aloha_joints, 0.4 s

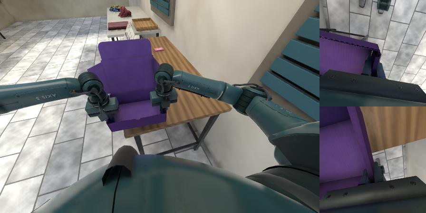R joints 60 32 -67 101 -114 100 -118, 448 -125 918, 0 0 -100, -1 -100 0, 9. L joints 87 33 -102 100 -95 77 -114, 452 120 921, 0 0 -100, 2 100 0, 9. Torso joints 438. Base. Head -14 49. Camera 105 -20 1363, 64 -16 -75, -25 -97 0
[1.526, 0.577, -1.780, 1.737, -1.652, 1.347, -1.987, 0.08, 1.048, 0.556, -1.174, 1.754, -1.990, 1.740, -2.054, 0.08, 0.438, 0.000, 0.000, 0.000, -0.251, 0.851]

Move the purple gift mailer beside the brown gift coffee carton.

[1.526, 0.576, -1.779, 1.736, -1.653, 1.347, -1.980, 0.04, 1.049, 0.556, -1.176, 1.755, -1.991, 1.741, -2.060, 0.00, 0.438, 0.016, 0.040, -0.045, -0.251, 0.851]
